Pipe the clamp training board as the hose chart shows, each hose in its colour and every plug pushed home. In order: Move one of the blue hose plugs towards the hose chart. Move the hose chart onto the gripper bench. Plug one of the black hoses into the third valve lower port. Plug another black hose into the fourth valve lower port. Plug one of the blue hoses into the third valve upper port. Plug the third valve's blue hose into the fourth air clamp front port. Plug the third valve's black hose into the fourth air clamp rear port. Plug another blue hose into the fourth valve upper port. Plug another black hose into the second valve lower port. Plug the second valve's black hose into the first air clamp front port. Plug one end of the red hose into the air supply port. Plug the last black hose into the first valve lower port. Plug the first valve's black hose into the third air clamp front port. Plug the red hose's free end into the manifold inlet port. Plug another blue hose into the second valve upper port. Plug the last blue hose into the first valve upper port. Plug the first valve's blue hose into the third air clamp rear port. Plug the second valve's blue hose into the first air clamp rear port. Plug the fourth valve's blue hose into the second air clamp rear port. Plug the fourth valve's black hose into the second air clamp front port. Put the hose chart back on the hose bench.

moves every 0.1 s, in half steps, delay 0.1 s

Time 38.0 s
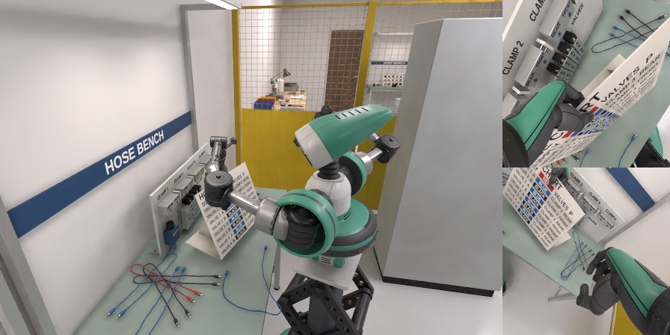C524 R569631601500600500401500512010t517529606i517565608m506543574r490540566l478539560e652613550 L470655543543587475566451443000t516459624i520446626m504448624r488452621l473450610e472614455

L484496454500504498500e476498458
L478496442498506498500e474498446
L471496428498506500500e469500432
L469498418500508500500e469500420
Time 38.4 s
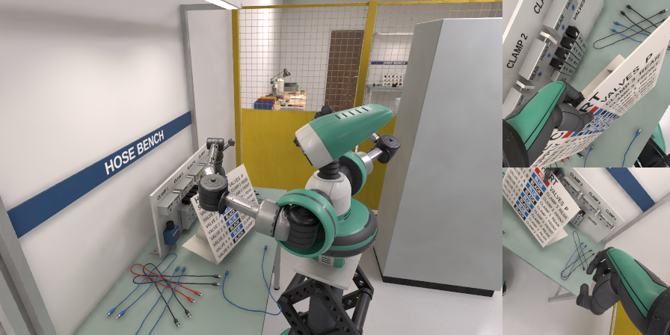C524 R570631600500600500401500512010t517529606i517565608m506543574r490540566l478539560e652614550 L466655533542587474564451440000t516459624i520446626m504448624r488451621l473450610e466614444

Re500500500 L467498412500508500500e471506416
L467494412500508500500e477506418
L467504412498508498500t502467482m501507497e483512422
Re500498500 L465494418498508498500
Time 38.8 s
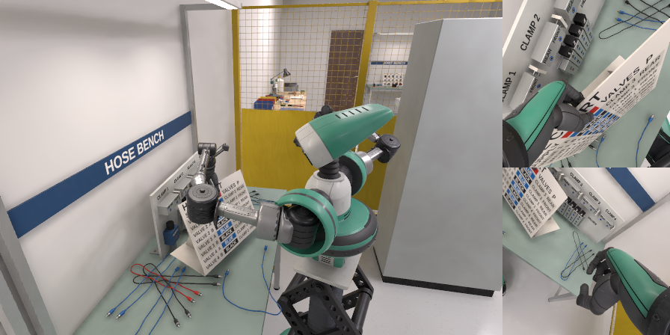C524 R570631600500600500401500512010t517529606i517565608m506543574r490540566l478539560e652614550 L460655515540587472561452437000t516459624i520446626m504448624r488452621l473450610e461616427

L465494418498508498500
L467504416498508498500e497510424
Re500502502 L465492416500508500500e499500424
L465496414500508500500e505502426
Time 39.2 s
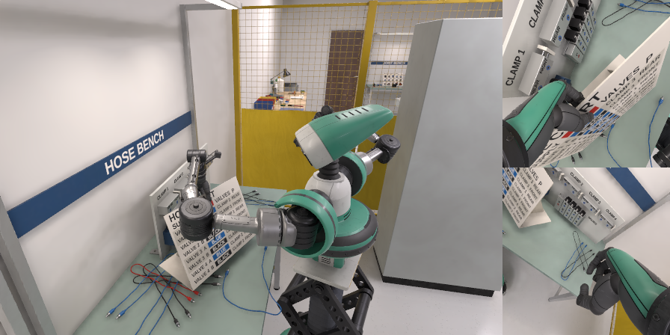C524 R569631601500600500401500512010t517529606i517565608m506543574r490540566l478539560e652613550 L453655498539587470557451434000t516459624i520446626m504448624r488451621l473450610e460617411

L465504414498508500500e507508432
L465498416498508500500
L467498416498508500500
L467496414500508498500
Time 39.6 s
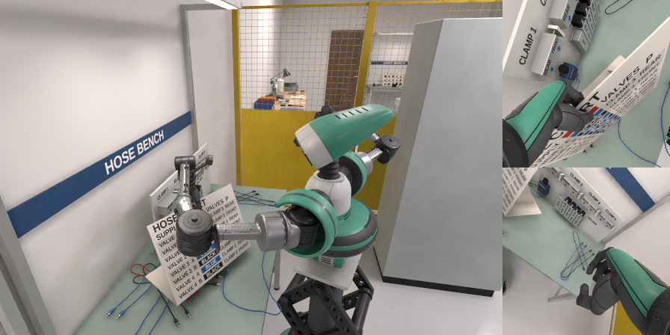C524 R569631600500600500401500512010t517529606i517565608m506543574r490540566l478539560e652614550 L446655481537587467553451431000t516459624i520446626m504448624r488451621l473450610e463619397

L467496412500508498500
L467498412498508500500
L467498414498508500500
L467498414498508500500
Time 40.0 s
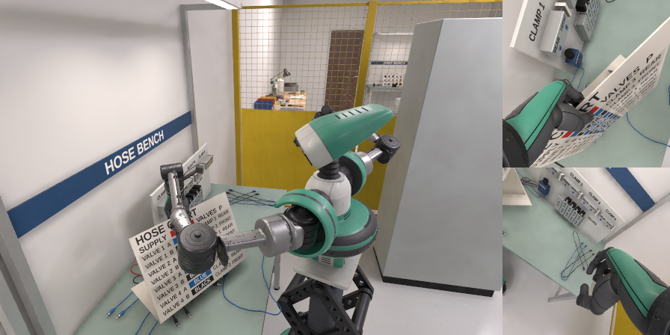C524 R570631600500600500401500512010t517529606i517565608m506543574r490540566l478539560e652614550 L439655463535587465549451428000t516459624i520446626m504448624r488451621l473450610e467620385

L469498414500508500500t501468482i499524488
L469500414500508500500
L469498412500508500500e528500456
L469496412498508500500e526496462
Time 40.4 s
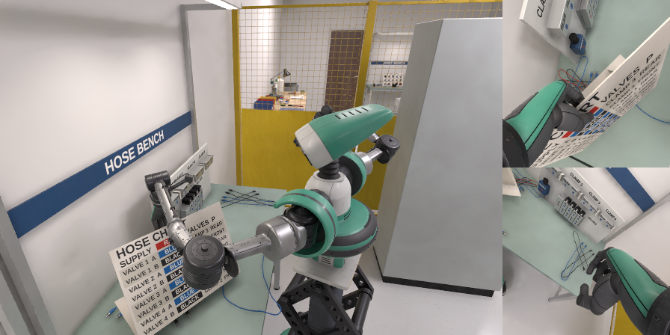C524 R570631600500600500401500512010t517529606i517565608m506543574r490540566l478539560e652614550 L432655445533587463545452425000t516459624i520446626m504448624r488451621l473450610e473621375

L469494414498508500500e526498466
L467498414498508498500
L467498414500508500500
L467498416500508500500
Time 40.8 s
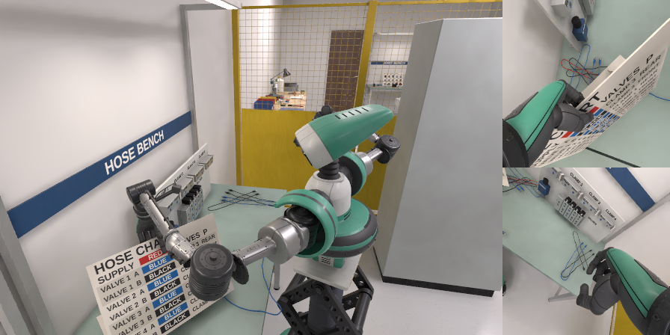C524 R570631600500600500401500512010t517529606i517565608m506543574r490540566l478539560e652614550 L426655427531587461541451423000t516459624i520446626m504448624r488451621l473450610e478621368

L467496414498508500500
L467498414498508500500
L469498414500508500500
L471496414500508500500
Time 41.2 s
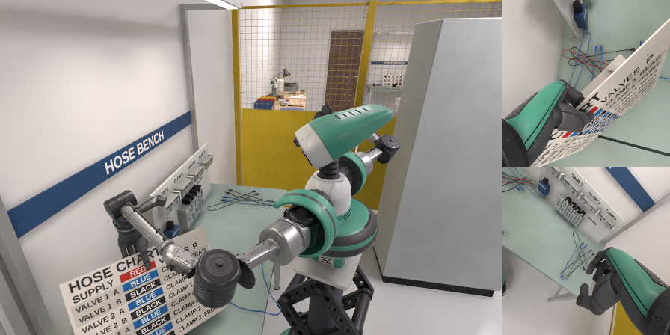C524 R570631600500600500401500512010t517529606i517565608m506543574r490540566l478539560e652614550 L419655409529587460537451421000t516459624i520446626m504448624r488451621l473450610e480622365

L471496414498508500500
L471498414498508500500
L469500414498508500500
L467500414498508500500
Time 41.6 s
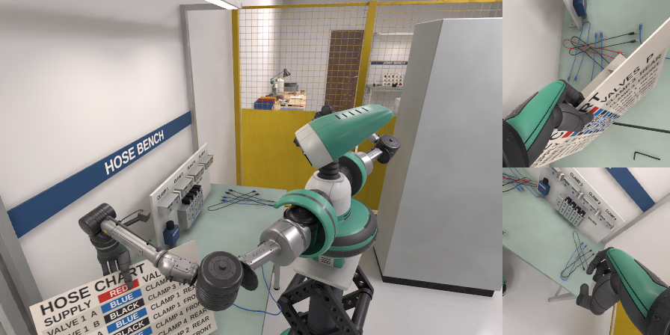C524 R570631600500600500401500512010t517529606i517565608m506543574r490540566l478539560e652614550 L413655392527587459532451419000t516459624i520446626m504448624r488451621l473450610e481622365

L469500412498508500500
L473502414500508500500
L475500424500508502500
L480498438498506502500
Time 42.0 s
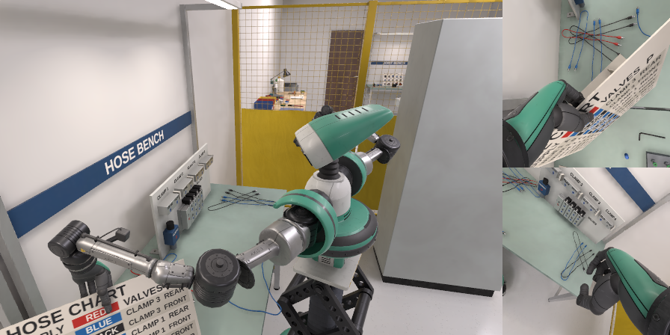C524 R569631600500600500401500512010t517529606i517565608m506543574r490540566l478539560e652614550 L407656373525587458528452417000t516459624i520446626m504448624r488451621l473450610e478621368

L484496456498506500500t500469483r501502499e482486520
L486498470498504500500
L492516484
L498542496
